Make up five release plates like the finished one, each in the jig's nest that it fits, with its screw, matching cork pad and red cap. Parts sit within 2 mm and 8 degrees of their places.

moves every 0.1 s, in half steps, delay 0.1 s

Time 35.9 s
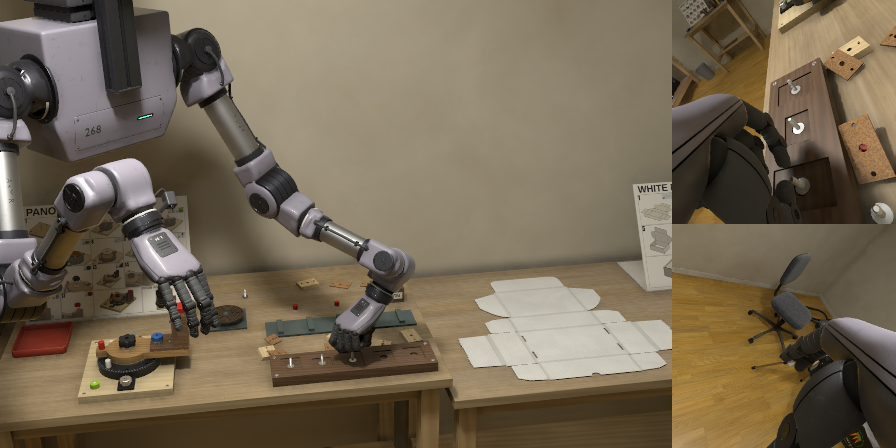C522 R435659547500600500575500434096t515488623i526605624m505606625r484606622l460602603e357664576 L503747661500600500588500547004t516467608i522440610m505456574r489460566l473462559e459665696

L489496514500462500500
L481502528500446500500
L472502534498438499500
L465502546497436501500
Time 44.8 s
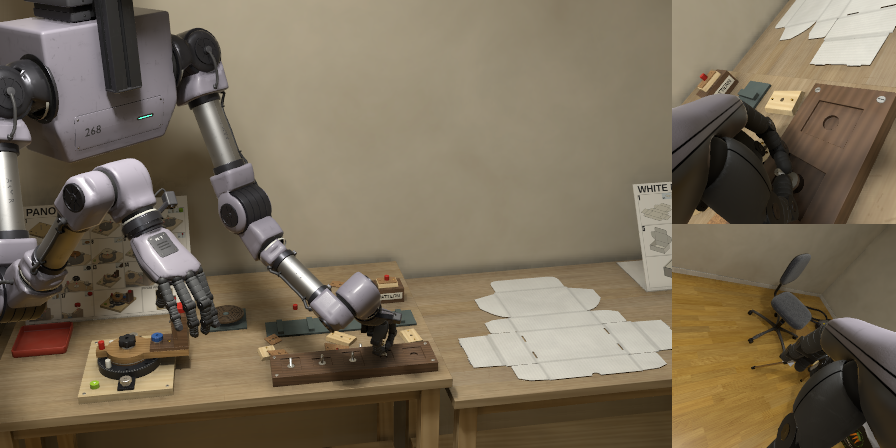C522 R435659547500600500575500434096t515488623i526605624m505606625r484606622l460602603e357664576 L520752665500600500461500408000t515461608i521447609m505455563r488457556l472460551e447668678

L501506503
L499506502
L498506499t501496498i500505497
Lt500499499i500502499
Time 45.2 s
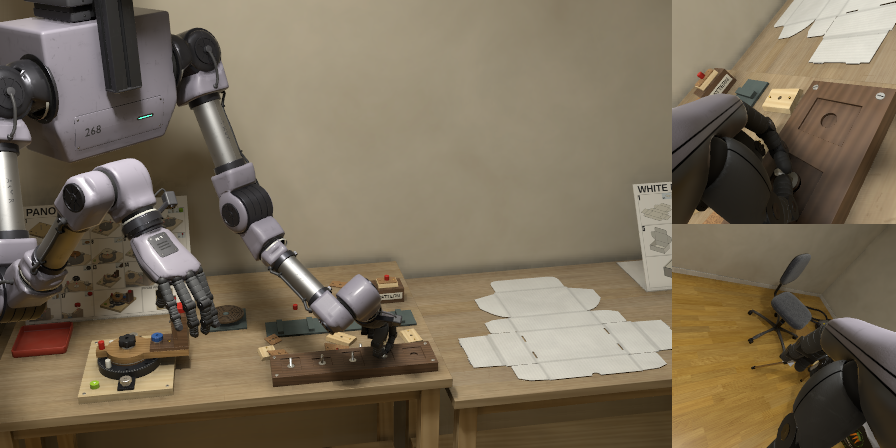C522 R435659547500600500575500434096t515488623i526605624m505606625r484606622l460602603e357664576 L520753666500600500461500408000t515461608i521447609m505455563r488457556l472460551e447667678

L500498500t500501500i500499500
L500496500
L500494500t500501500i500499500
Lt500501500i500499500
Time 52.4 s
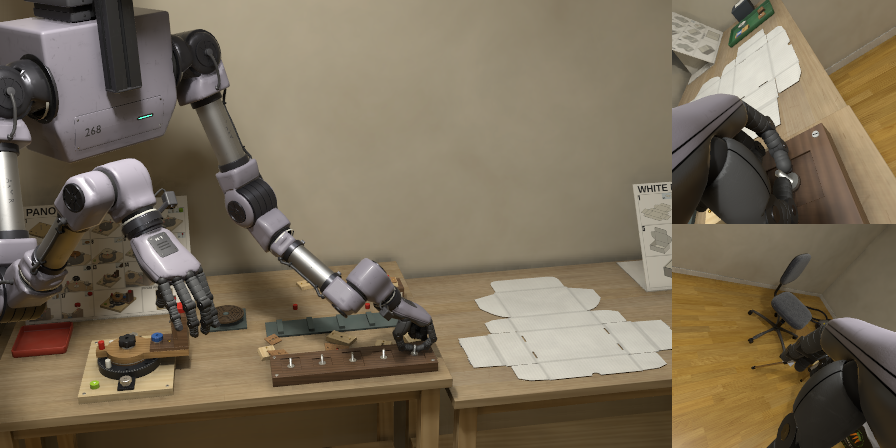C522 R435659547500600500575500434096t515488623i526605624m505606625r484606622l460602603e357664576 L538753668500600500405500470000t515464608i522445609m505455563r488457555l472461551e448670693

Li500495500m500501504r500501503l500501503
Lm500501506r500503506l500501504
L500498500t501500500m500500506r500502508l500501506
L500490500t501500501m500500506l500501505
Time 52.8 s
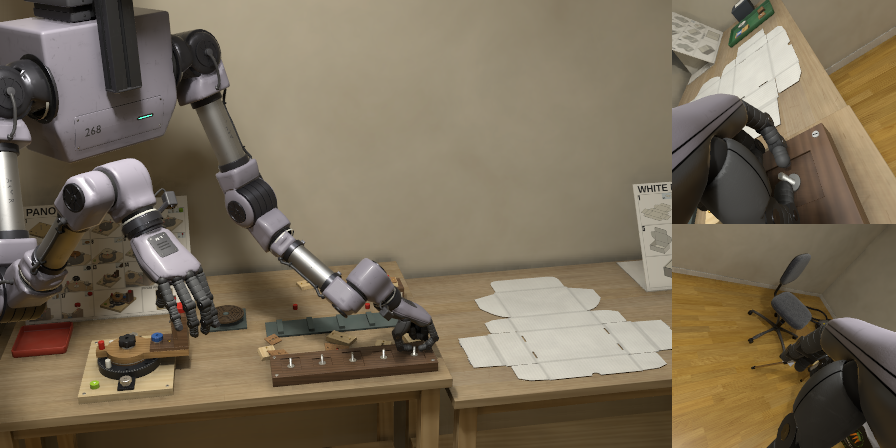C522 R435659547500600500575500434096t515488623i526605624m505606625r484606622l460602603e357664576 L538752668500600500405500470004t515467608i522440609m505456568r489460561l473462555e448670693

L500482500t501501501i500499500m500501505r500500504
L500480500t500505500i500495500m500501504l500500502
L500484500t500508501i501492500r500500502
L493492507500508500500t500510500i501490500l500500501
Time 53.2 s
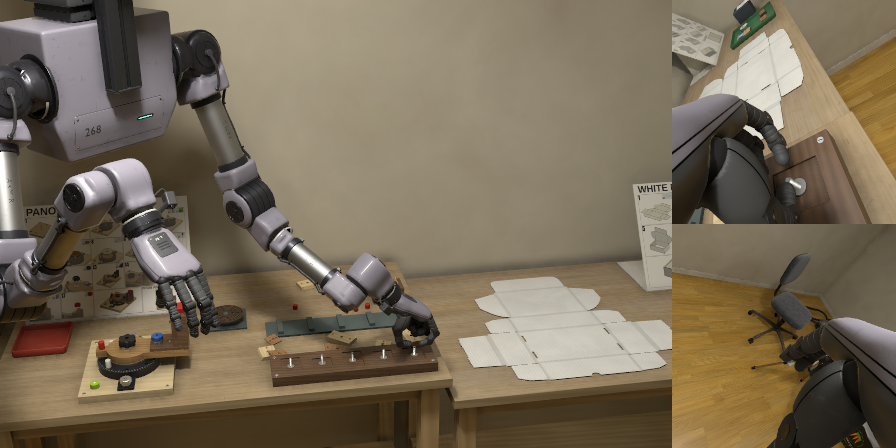C522 R435659547500600500575500434096t515488623i526605624m505606625r484606622l460602603e357664576 L538749668500600500405500470011t515472608i523435609m505457574r489460565l473462559e447670694

L483498516500516500500t500510500i501489500
L473502528500522500500t500509500
L463500538500526500500t500505500
L453500546500528500500
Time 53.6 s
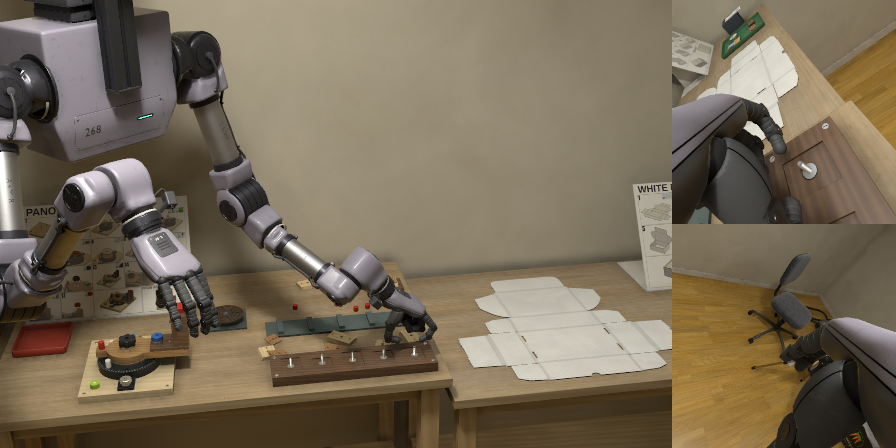C522 R435659547500600500575500434096t515488623i526605624m505606625r484606622l460602603e357664576 L533748673500600500401500485027t515483609i524425609m505457574r489460566l473463559e440672704

L448500550500528500500
L454506544499528502500
L464510536499526502500
L475514525498522499500
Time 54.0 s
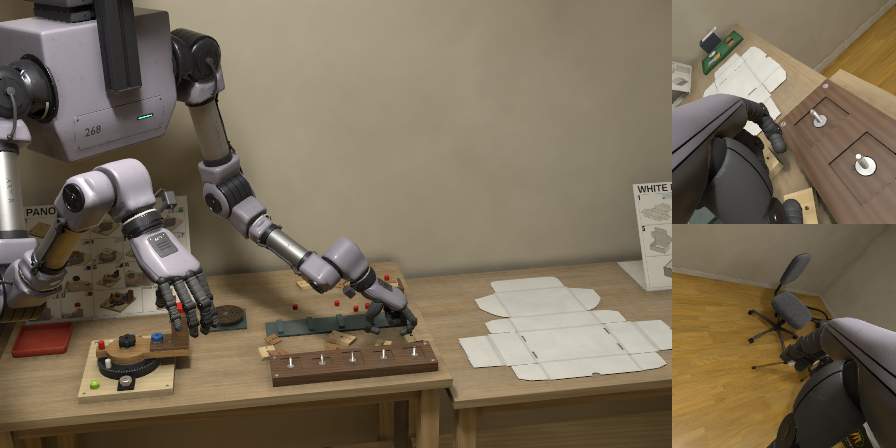C522 R435659547500600500575500434096t515488623i526605624m505606625r484606622l460602603e357664576 L523749682500600500400500505027t515483609i524424609m505457574r489460566l473463559e431672718

L485514517498516499500
L492510509500508500500
hold
hold
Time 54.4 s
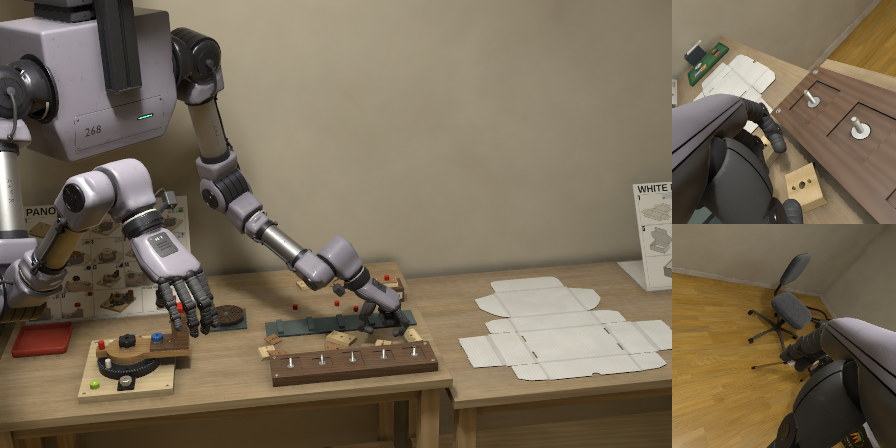C522 R435659547500600500575500434096t515488623i526605624m505606625r484606622l460602603e357664576 L521751685501600500401501513027t515483609i524424609m505457574r489460566l473463559e430672721

hold
hold
L501520498t500499500i500501500
L500538500
L498538499
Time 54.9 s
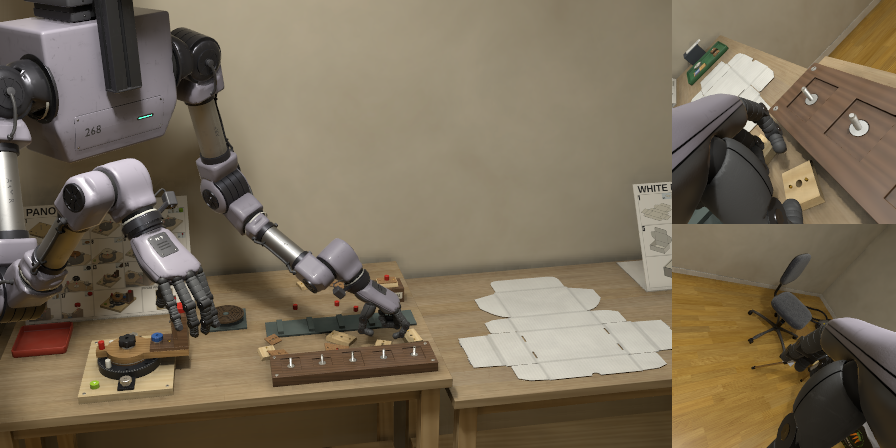C522 R435659547500600500575500434096t515488623i526605624m505606625r484606622l460602603e357664576 L521755685500600500401500512027t515482609i523425609m505457574r489460566l473463559e431672719

L499528502
L502518501
L502510501t500497500i500502500
Lt500494500i499505500
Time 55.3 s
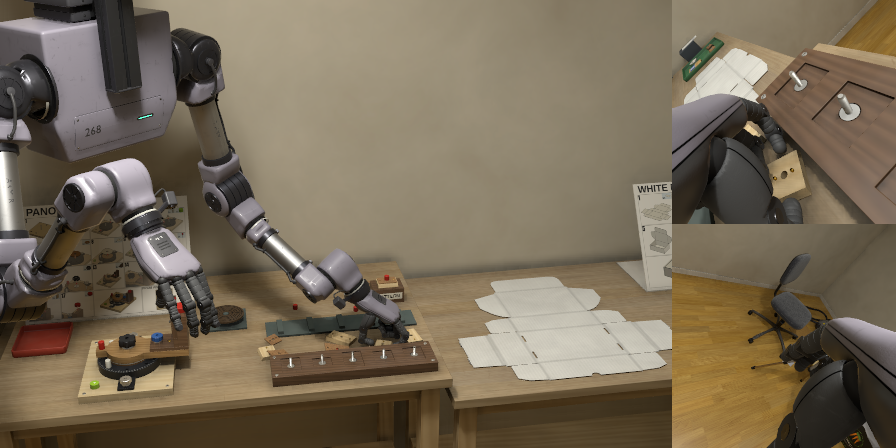C522 R435659547500600500575500434096t515488623i526605624m505606625r484606622l460602603e357664576 L521760685500600500401500512025t515482609i523426609m505457574r489460566l473463559e432672717

L500502500
L500502500i499505500
Lt500500499i500502499
Lt501497498i500504498m500500498r500500498l500500498
Lt501493498i499507497m500500497r500500497
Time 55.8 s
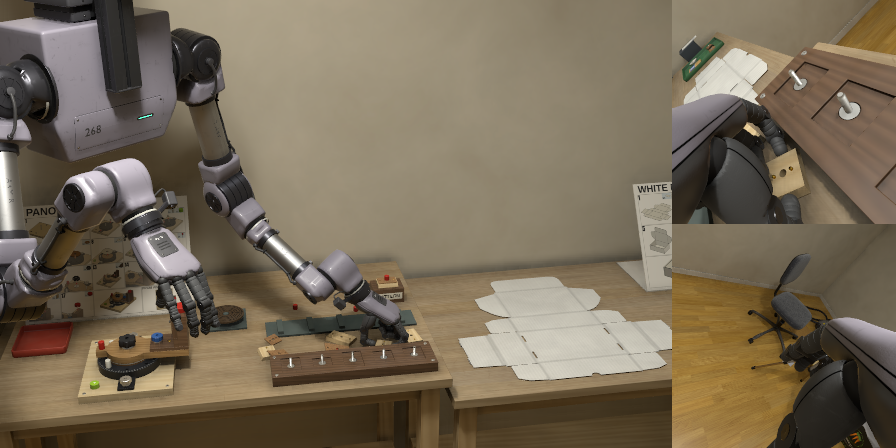C522 R435659547500600500575500434096t515488623i526605624m505606625r484606622l460602603e357664576 L521760685501600500401501512022t515479609i523429610m505457574r489460566l473463559e432672717

Lm500500497r500500497l500500497
Lt501492498i499508497m500500497r500500497
Li499508498m500500497r500500497l500500498
Lm500500497r500500497l500500498
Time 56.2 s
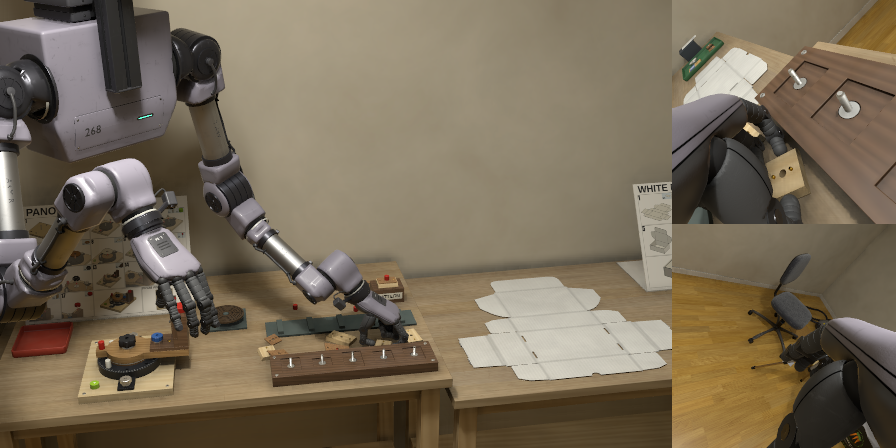C522 R435659547500600500575500434096t515488623i526605624m505606625r484606622l460602603e357664576 L521760685500600500401500512022t515479608i523429609m505457570r489460562l473462556e432672717

Lm500500497r500500497l500500498
L500500500
L500492500m500500497r500499497l500499498
L500484500
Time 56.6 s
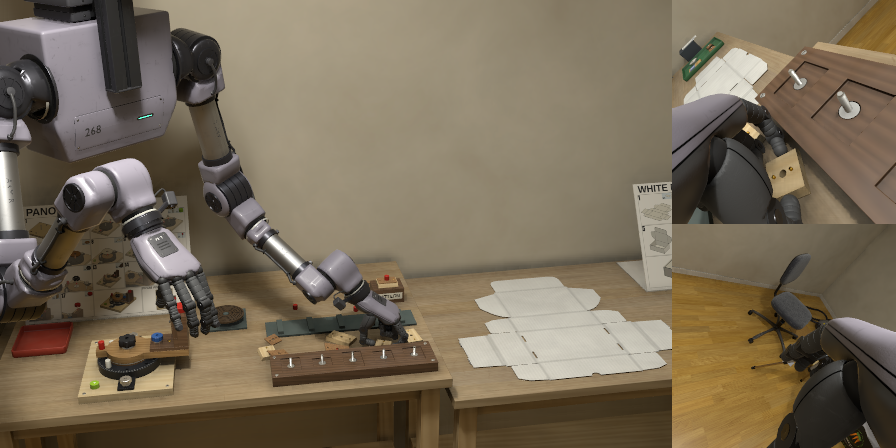C522 R435659547500600500575500434096t515488623i526605624m505606625r484606622l460602603e357664576 L521760685501600500401501512022t515479608i523429610m505457566r488459558l473462554e432672717

L500470500
L500456500500502500500m500499498r500499499l500499498
L499444497500516500500
L494442494502534501500
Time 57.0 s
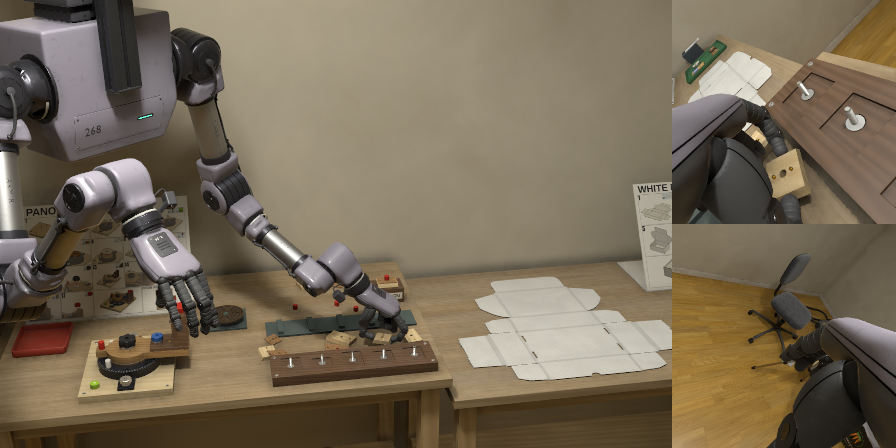C522 R435659547500600500575500434096t515488623i526605624m505606625r484606622l460602603e357664576 L521752685501600500401501514022t515479608i523429610m505456564r488458556l473461552e430671723

L486460489501548503500
L479484485499558502500
L474498482500562500500
L470500479500560500500
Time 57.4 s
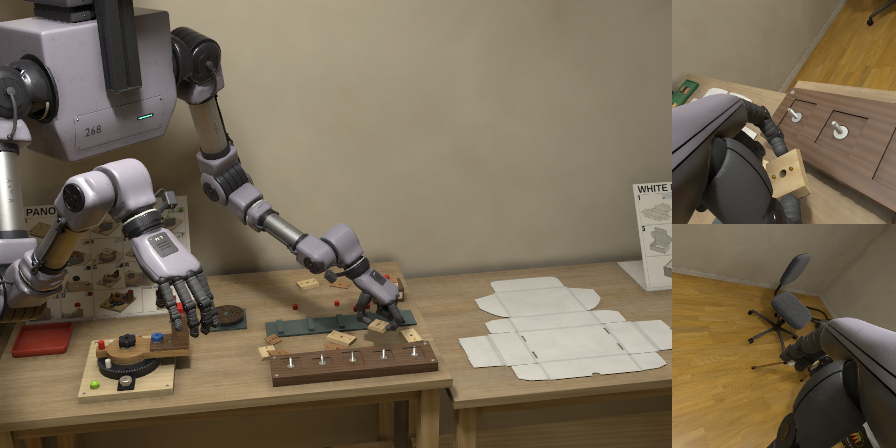C522 R435659547500600500575500434096t515488623i526605624m505606625r484606622l460602603e357664576 L518745682500600500413500549022t515479608i523429610m505455563r488458556l472461551e430669730

L469500478499562502500
L470498479499560502500
L470498479497562501500
L469502478499560502500
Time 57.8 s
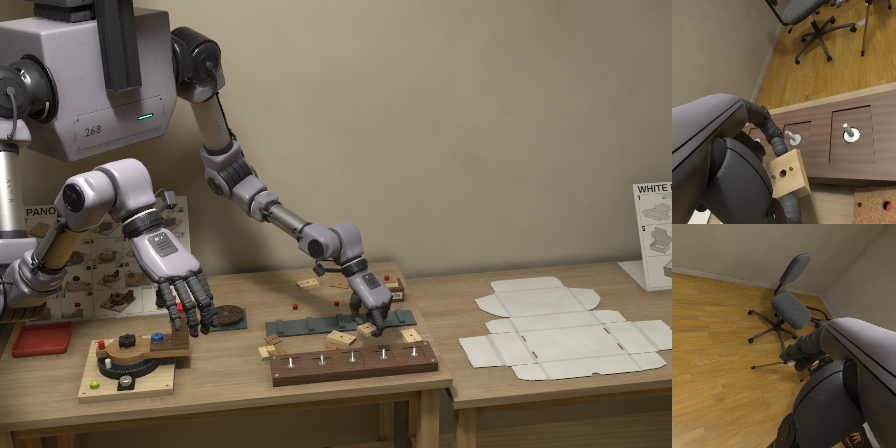C522 R435659547500600500575500434096t515488623i526605624m505606625r484606622l460602603e357664576 L511745678501600501442500582022t515479608i523429610m505455563r488458556l472461551e433667735

L470502477499562502500
L471500475499562502500
L470500477499562502500
L471500478499560502500
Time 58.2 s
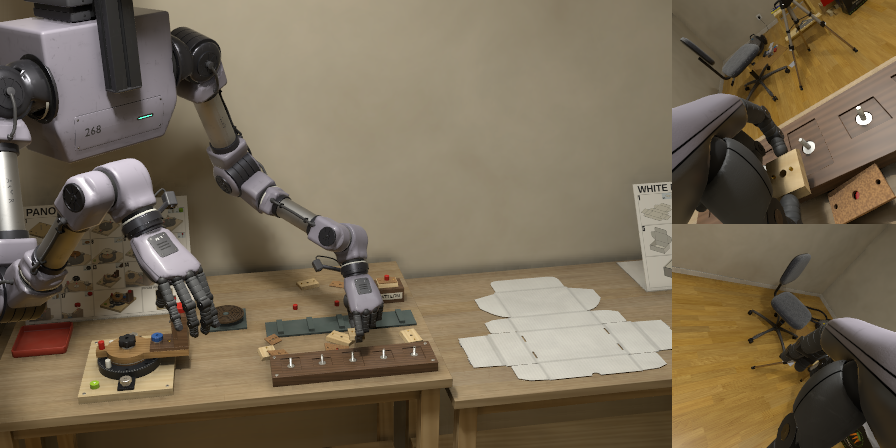C522 R435659547500600500575500434096t515488623i526605624m505606625r484606622l460602603e357664576 L505745673501600500484500599022t515479608i523429610m505455563r488458556l472461551e438666733

L470502477501560503500
L470502477501562503500
L469502478499562502500
L469500478500562500500
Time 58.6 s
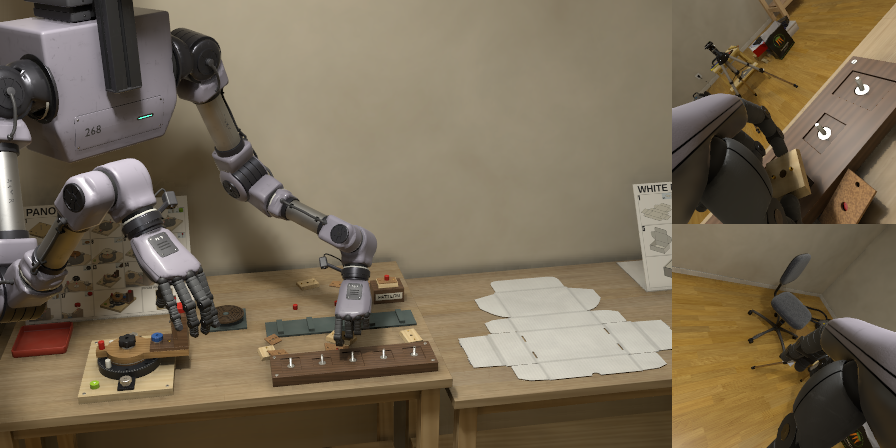C522 R435659547500600500575500434096t515488623i526605624m505606625r484606622l460602603e357664576 L498745668501600500528500596022t515479608i523429610m505455563r488458556l472461551e442668726

L469502478502560501500
L468502476502560501500
L470500477502560501500
L471500478502562501500
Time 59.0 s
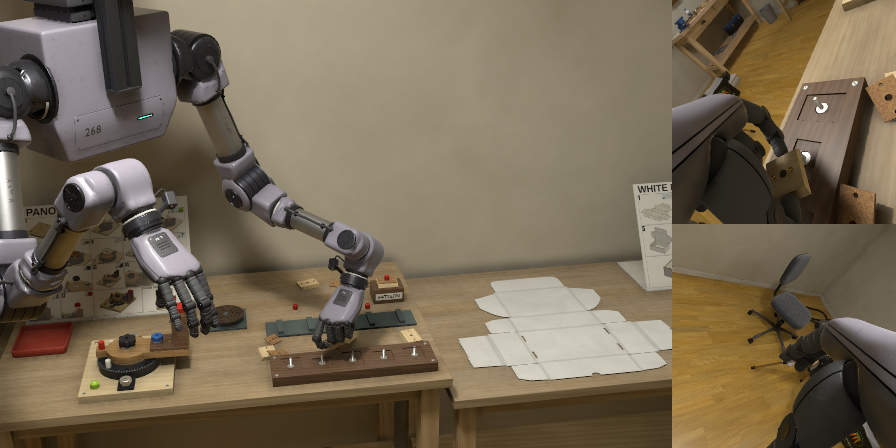C522 R435659547500600500575500434096t515488623i526605624m505606625r484606622l460602603e357664576 L492745663501600499566500575022t515479608i523429610m505455563r488458556l472461551e444670714

L475500480502560501500
L481502486503556502500
L487506490503548502500
L494512491502536501500
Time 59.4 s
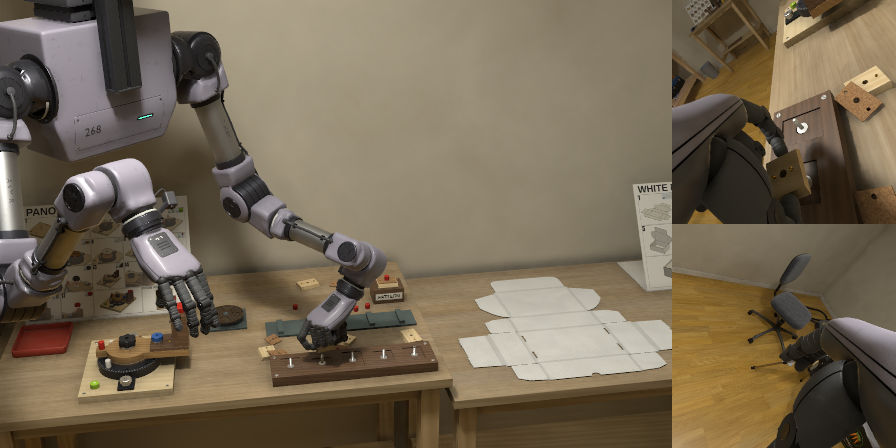C522 R435659547500600500575500434096t515488623i526605624m505606625r484606622l460602603e357664576 L487746660500600499592500540022t515479608i523429610m505455563r488458556l472461551e444671701

L495510497502520501500
hold
hold
hold
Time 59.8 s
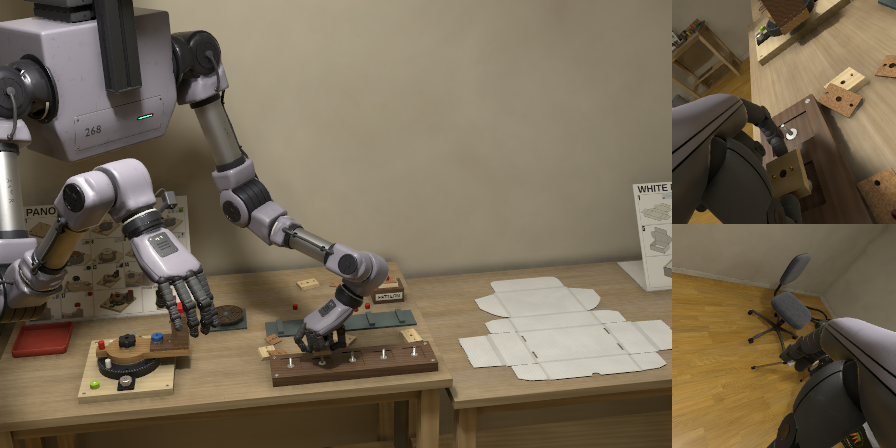C522 R435659547500600500575500434096t515488623i526605624m505606625r484606622l460602603e357664576 L486747659500600500596500528022t515479608i523429610m505455563r488458556l472461551e445671697

L500506500
L502512501500498500500
L502512501
L499510502
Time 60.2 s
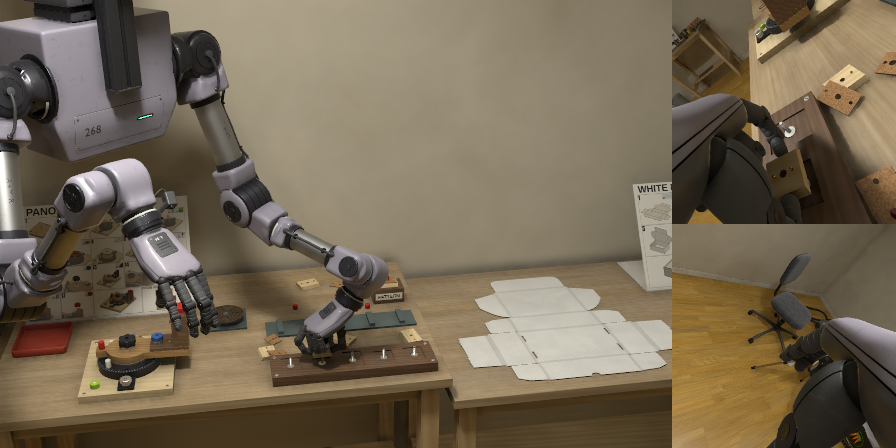C522 R435659547500600500575500434096t515488623i526605624m505606625r484606622l460602603e357664576 L486749659500600500596500529022t515479608i523429610m505455563r488458556l472461551e445671696

L499508502
L500506500
hold
L500502500t501492499i499508496r500499500l500499500
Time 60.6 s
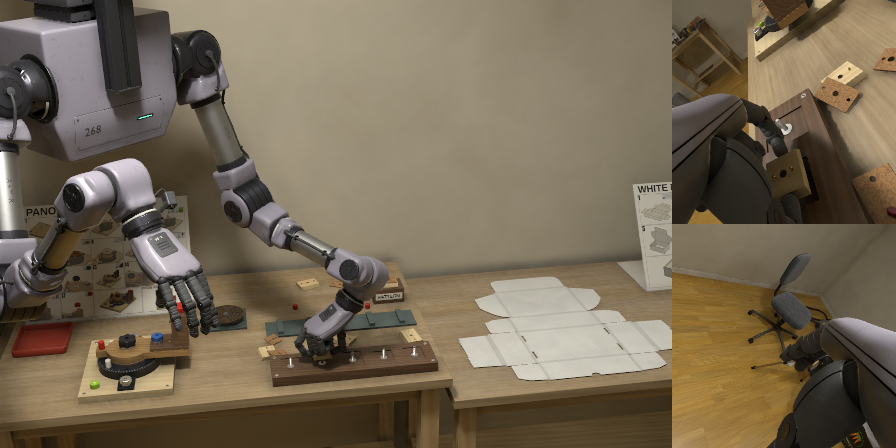C522 R435659547500600500575500434096t515488623i526605624m505606625r484606622l460602603e357664576 L486750659500600500596500529022t515479608i523429610m505455563r488458556l472461551e446671696

hold
hold
L501506498
L499512497503500499500
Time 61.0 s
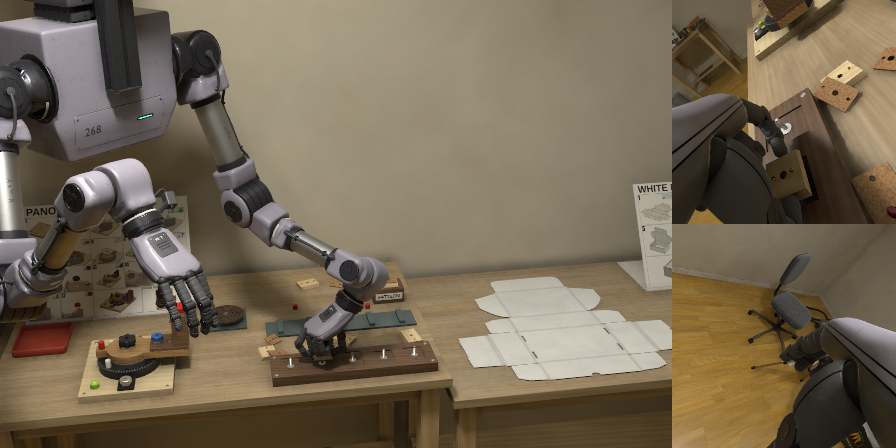C522 R435659547500600500575500434096t515488623i526605624m505606625r484606622l460602603e357664576 L486751659500600500596500529022t515480609i523430609m505455563r488457556l472460551e446671696

L501512498
L500510500500500500500
L502508501
L500506500
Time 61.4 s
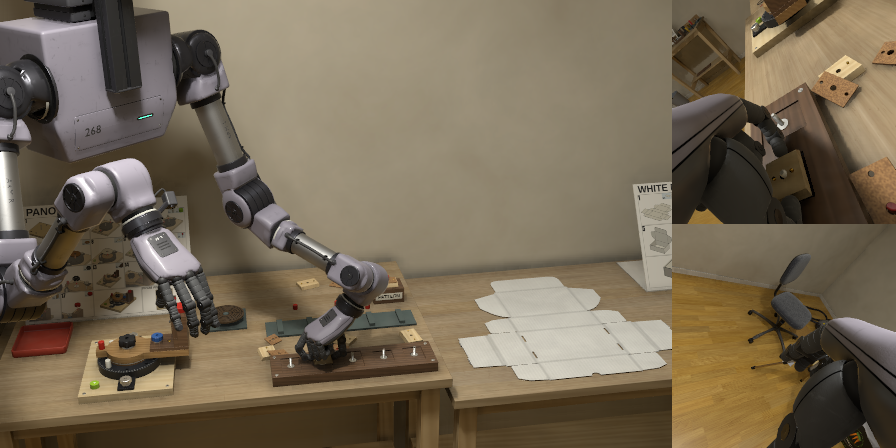C522 R435659547500600500575500434096t515488623i526605624m505606625r484606622l460602603e357664576 L486753659500600501596500529022t515480609i523430609m505455563r488457556l472460551e447670694

hold
hold
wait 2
L500500500500502500500
L500502500
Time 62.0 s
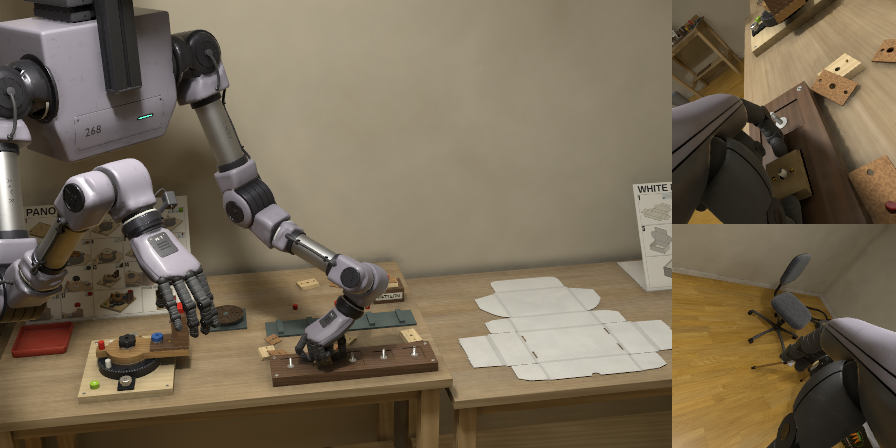C522 R435659547500600500575500434096t515488623i526605624m505606625r484606622l460602603e357664576 L486753659500600501596500529022t515480609i523430609m505455563r488457556l472460551e447670694

Lt501493498i499505498
L499502502t501498499i500502499
Lt500501500i500499500
hold
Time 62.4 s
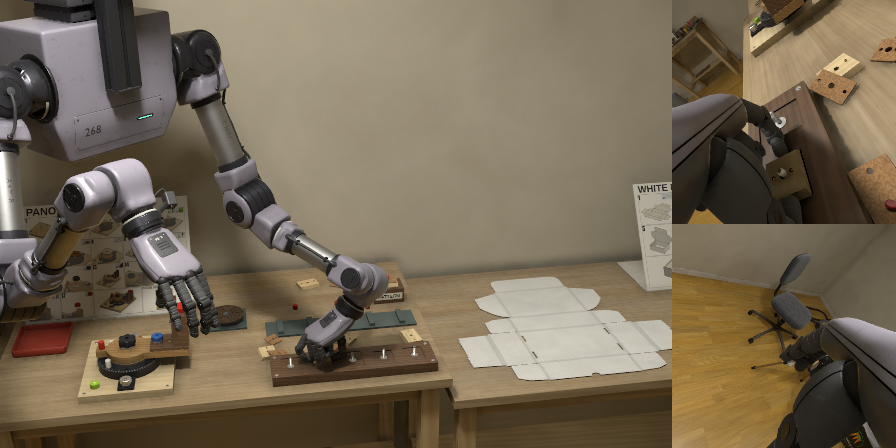C522 R435659547500600500575500434096t515488623i526605624m505606625r484606622l460602603e357664576 L486754659500600501596500528022t515480609i523429609m505455563r488457556l472460551e447670694

L500500500t500502500i500499500
Li500498500
Lt500504500i500497500
hold
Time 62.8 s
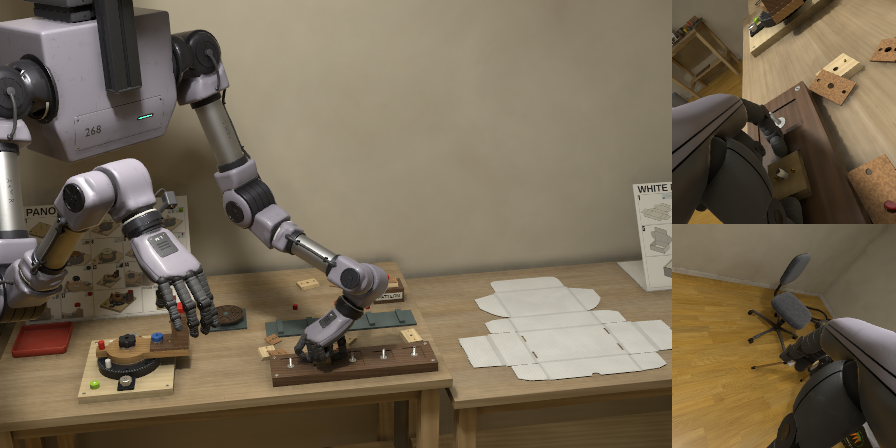C522 R435659547500600500575500434096t515488623i526605624m505606625r484606622l460602603e357664576 L486754659500600501596500528026t515482609i523427609m505455563r488457556l472460551e447670694

hold
hold
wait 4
L500494500
L502488501
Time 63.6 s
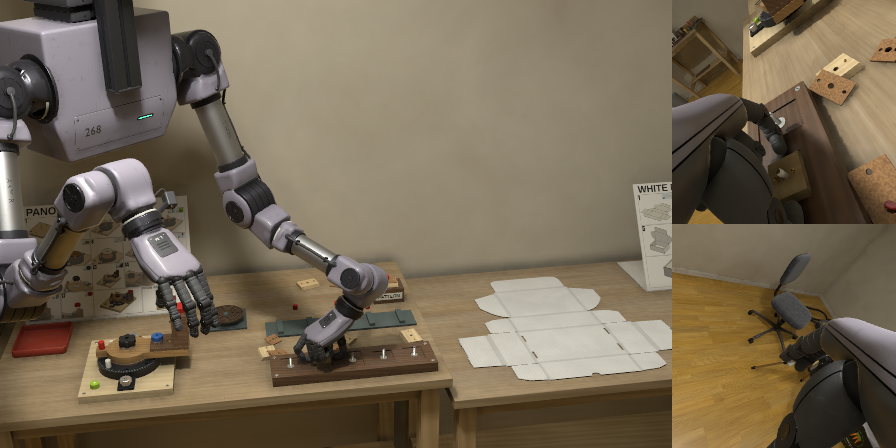C522 R435659547500600500575500434096t515488623i526605624m505606625r484606622l460602603e357664576 L486753659500600501596500528029t515484609i523426609m505455563r488457556l472460551e447670694

L502482501t500499500i500499500m500501504r500502504l500501503
L500478500m500500506r500501505l500501504
L500478500m500500506r500501505l500501504
L501480503t500502501i500497502m500500506r500501505l500501504
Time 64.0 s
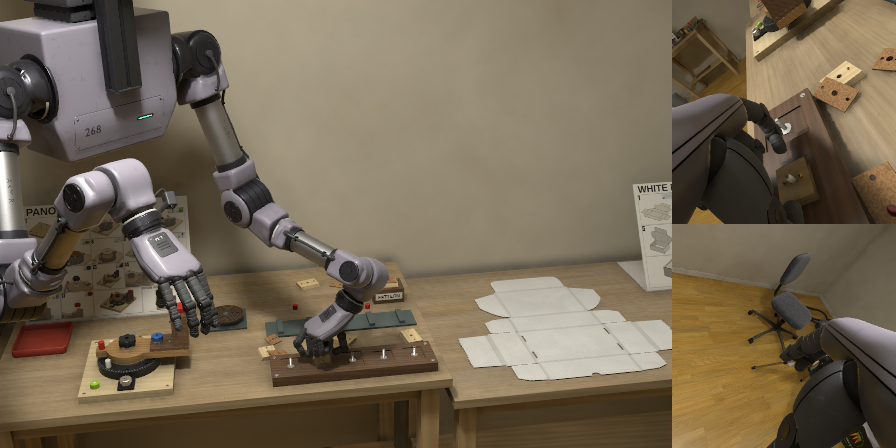C522 R435659547500600500575500434096t515488623i526605624m505606625r484606622l460602603e357664576 L486749659500600501596500528028t515484609i523425609m505456568r488458561l473461555e445671696

L499488513500498500500t500504503i500495504m500501505r500501504l500501504
L495496527500496500500r500501504
L494502548500494500500m500500502l500501502
L494500564500492500500i500499501
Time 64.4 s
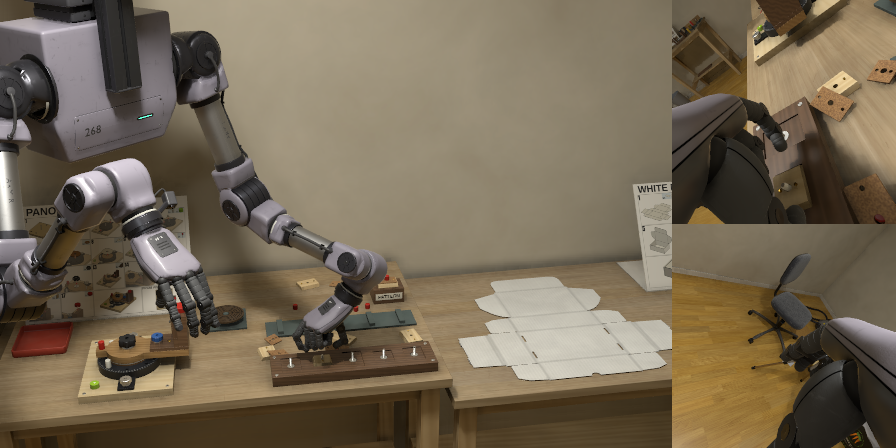C522 R435659547500600500575500434096t515488623i526605624m505606625r484606622l460602603e357664576 L485748665500600501595500531034t515488612i524420613m505457573r489460566l473462559e444671703

L494498583500492500500
L491498595499494502500
L489500601499494502500
L489500601500492500500
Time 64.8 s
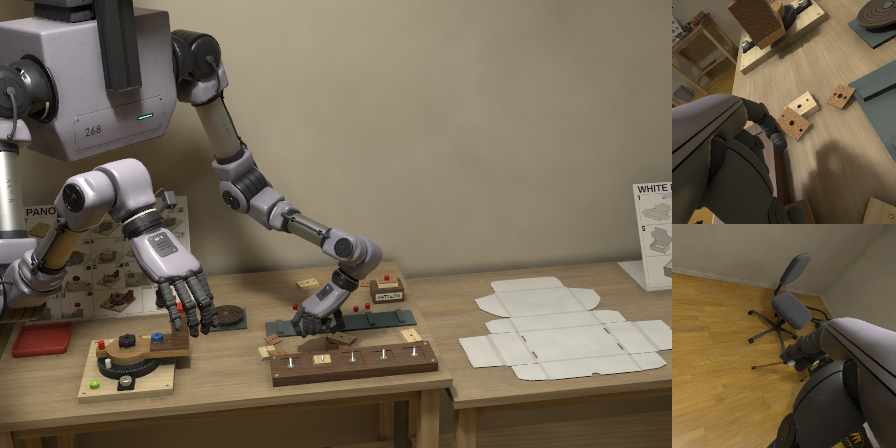C522 R435659547500600500575500434096t515488623i526605624m505606625r484606622l460602603e357664576 L483747684500600501593500536034t515488612i524420614m505457574r489460566l473463559e442669722

L492502598500492500500
L494502602500492500500
L492502601498494499500
L490500600498494499500
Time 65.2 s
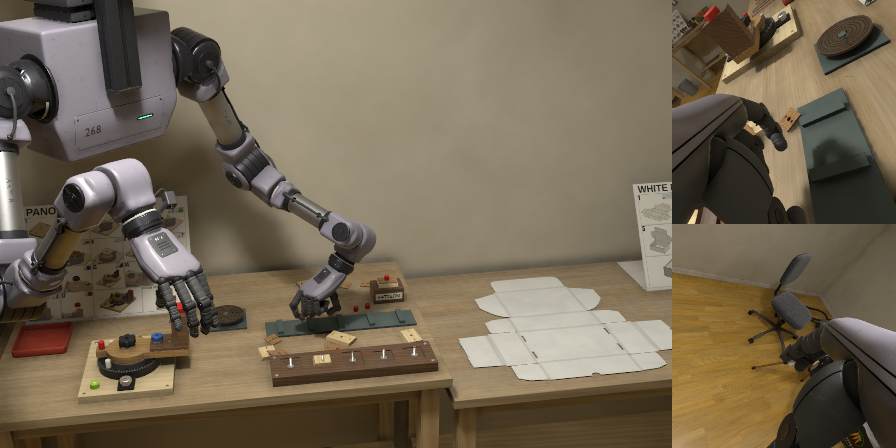C522 R435659547500600500575500434096t515488623i526605624m505606625r484606622l460602603e357664576 L482748705500600501591499541034t515488612i524420614m505457574r489460566l473463559e442661742

L490500600499492502500
L493498599499492502500
L491498602500494500500
L488498603500494500500
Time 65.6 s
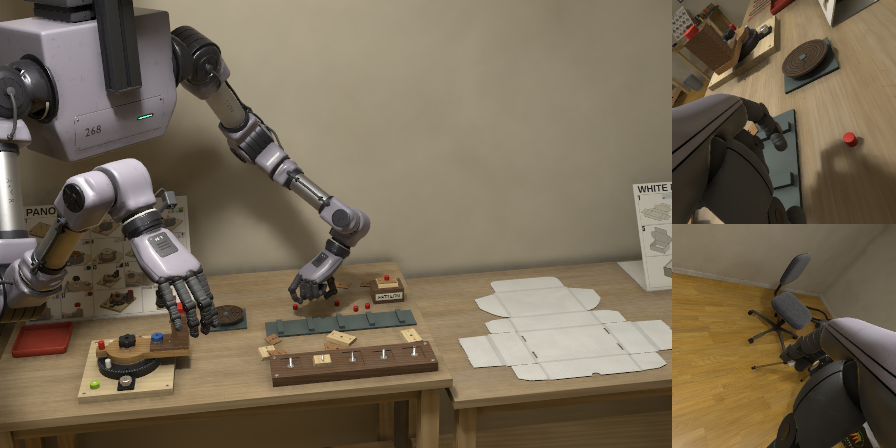C522 R435659547500600500575500434096t515488623i526605624m505606625r484606622l460602603e357664576 L480747727500600500589500545034t515488612i524420614m505457574r489460566l473463559e444650757

L489500599500492500500
L492500598500492500500
L492500598500494500500
L493502596500494500500
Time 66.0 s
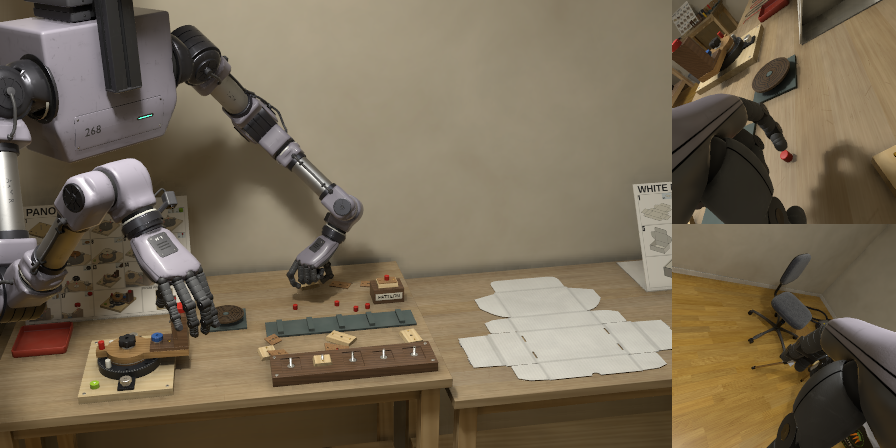C522 R435659547500600500575500434096t515488623i526605624m505606625r484606622l460602603e357664576 L478747748500600500587500550034t515488612i524420614m505457574r489460566l473463559e447640764

L492508582500494500500
L492514563500494500500
L494518544500494500500
L497518528500496500500
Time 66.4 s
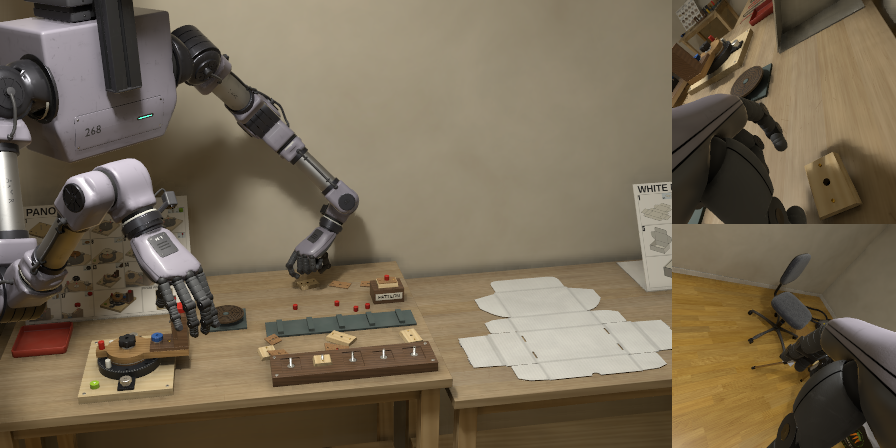C522 R435659547500600500575500434096t515488623i526605624m505606625r484606622l460602603e357664576 L476750762500600500584500554034t515488612i524420614m505457574r489460566l473463559e448641764

hold
L498504503
hold
hold
L497504505
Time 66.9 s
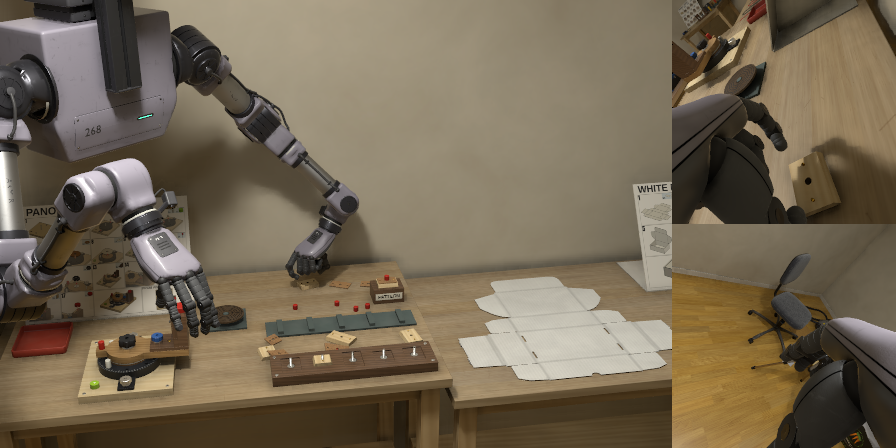C522 R435659547500600500575500434096t515488623i526605624m505606625r484606622l460602603e357664576 L476751764500600500584500555034t515488612i524420614m505457574r489460566l473463559e448642762

L494508513500498500500
L496512510
L501514503
L501518498
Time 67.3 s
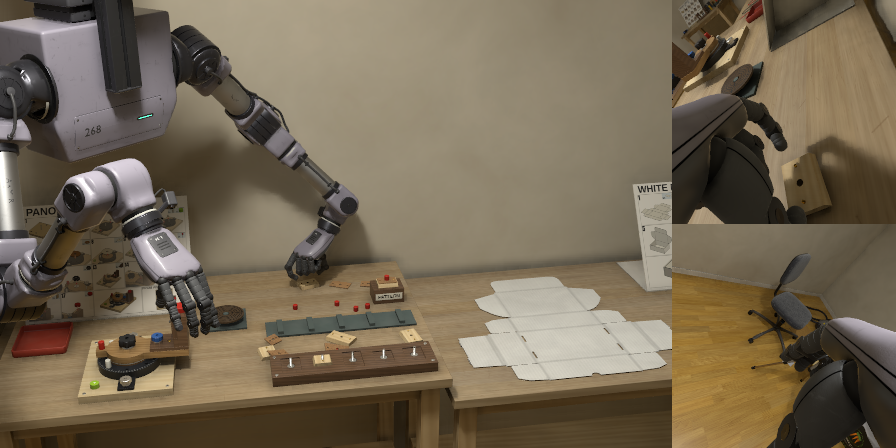C522 R435659547500600500575500434096t515488623i526605624m505606625r484606622l460602603e357664576 L475753766500600500583500556034t515488612i524420614m505457574r489460566l473463559e449645760

L498520499
L498516499
L500510500t500498498i500502498
L500508500t501495497i500505496
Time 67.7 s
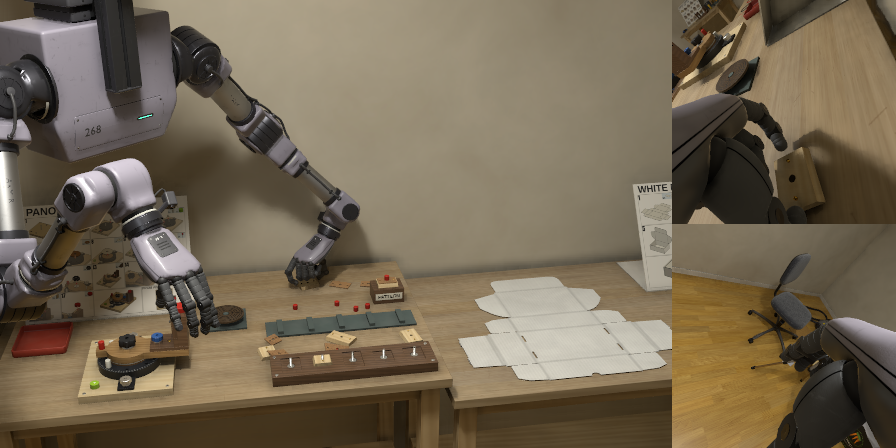C522 R435659547500600500575500434096t515488623i526605624m505606625r484606622l460602603e357664576 L475757765500600500583500555034t515487612i524420614m505457574r489460566l473463559e450648756

L500508500t500495497
L500506500t500496498i500504498
Lt500496499i500500499
Lt500493499i500503499r500500499
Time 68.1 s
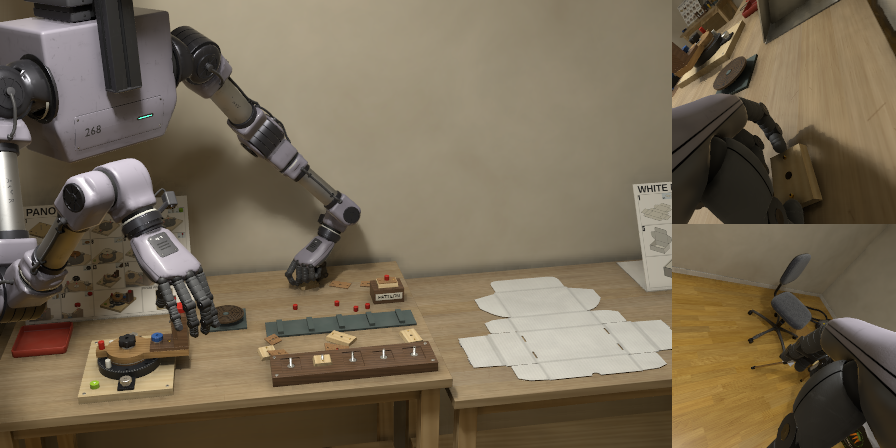C522 R435659547500600500575500434096t515488623i526605624m505606625r484606622l460602603e357664576 L475758765500600500583500555028t515484609i524424610m505457574r489460566l473463559e450649754

L500500500t501492499i500504499m500500497r500500497l500499498
L499494502i500505499l500500497
L500484500t501492498i500507498m500500497r500500497
L507470493501492498500m500500497r500500497l500500498
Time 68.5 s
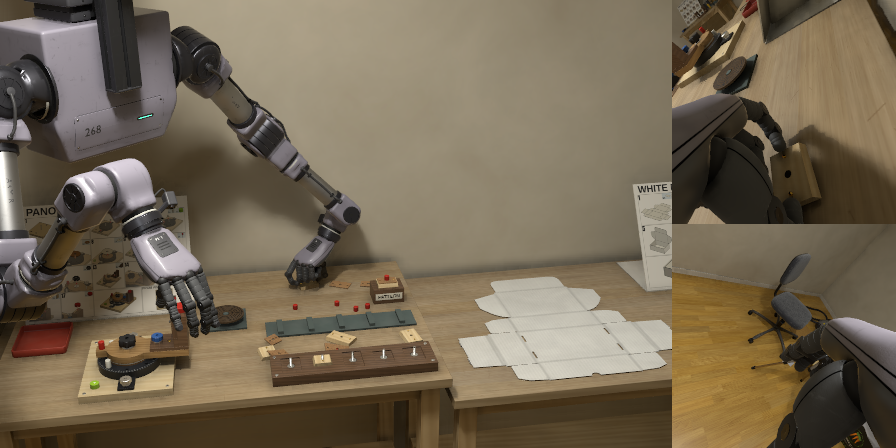C522 R435659547500600500575500434096t515488623i526605624m505606625r484606622l460602603e357664576 L475757765500600500583500556027t515482609i524422610m505456571r489460563l473462557e449648756

L516458477500484500500
L527444460500478500500t501491498i499509497m500500497r500500497l500500498
L536442442498474499500
L542458427497470501500t501490498i499510497m500500497r500499497l500499498
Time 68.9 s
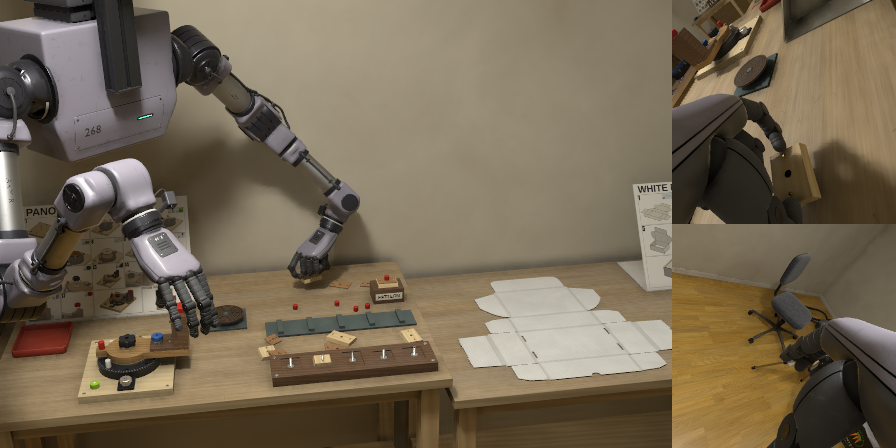C522 R435659547500600500575500434096t515488623i526605624m505606625r484606622l460602603e357664576 L479747759501600501576499565027t515482609i524422610m505456568r489460560l473462555e450636767

L550484418497470501500
L554498411497472501500i499509497m500500497r500499498l500499498
L557500411500472500500
L558500413500472500500
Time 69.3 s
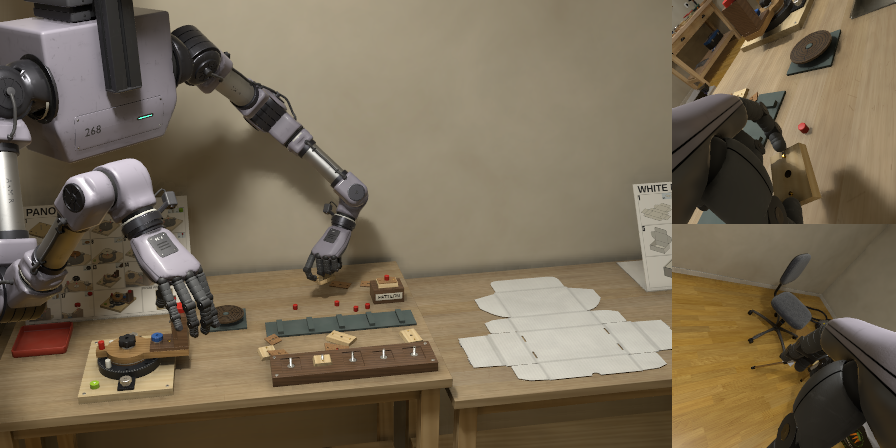C522 R435659547500600500575500434096t515488623i526605624m505606625r484606622l460602603e357664576 L490744742500600500560500580027t515482609i524422610m505456565r488458557l473461553e453638763

L557502415498472499500m500499498r500499499l500499499
L555502419498472499500
L553500417500472500500
L557500415501472498500
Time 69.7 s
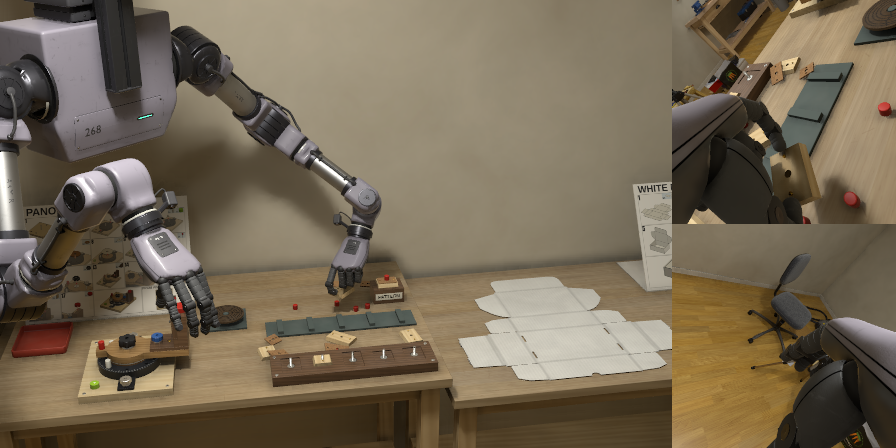C522 R435659547500600500575500434096t515488623i526605624m505606625r484606622l460602603e357664576 L502744724499600500542500591028t515482609i524422610m505455562r488457556l472460552e455646755

L558502413499472497500
L558502413498472499500
L556502412500470500500
L556500412501470498500
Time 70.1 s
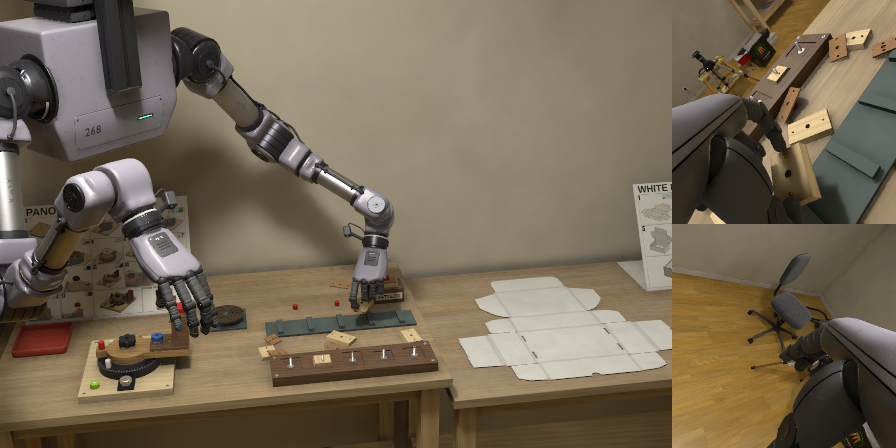C522 R435659547500600500575500434096t515488623i526605624m505606625r484606622l460602603e357664576 L514744706499600500523500597028t515482609i524422610m505455562r488457556l472460551e458653744

L556498412501472498500
L555498414501472498500
L556498412498472499500
L556500417498472499500
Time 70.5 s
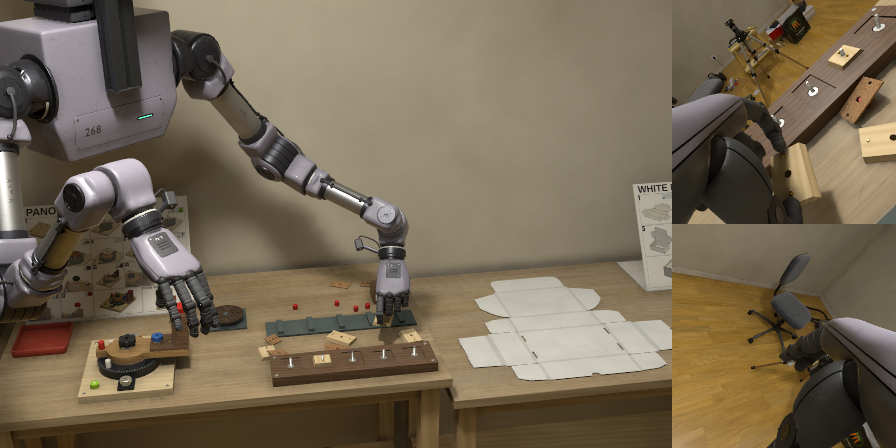C522 R435659547500600500575500434096t515488623i526605624m505606625r484606622l460602603e357664576 L526744687499600500502500600028t515482609i524422610m505455562r488457556l472460551e461659729

L555500421501472498500
L545500434501472498500
L533500445501474498500
L522506464501478498500
